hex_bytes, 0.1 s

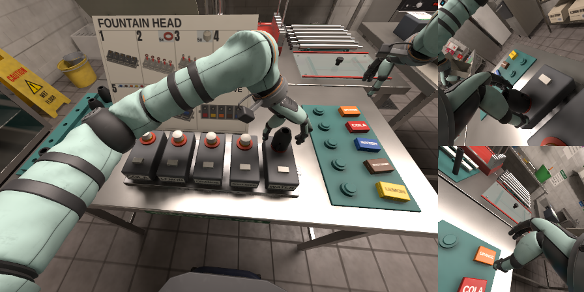R 415 288 417, 0 100 0, 35 0 94, 59, tips 13 3 105, 18 75 105, 4 75 105. L 142 313 249, 1 100 0, -99 1 13, 63, tips 13 -1 104, 18 -77 105, 3 -77 105. Base. Head 5 37. Camera 404, -2 81 59, 100 3 0

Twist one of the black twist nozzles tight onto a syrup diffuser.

80080080080080080043A8008008008008008008008008007FE7FE8088008008004E17FF7A280080084A80180084F800800800800800800
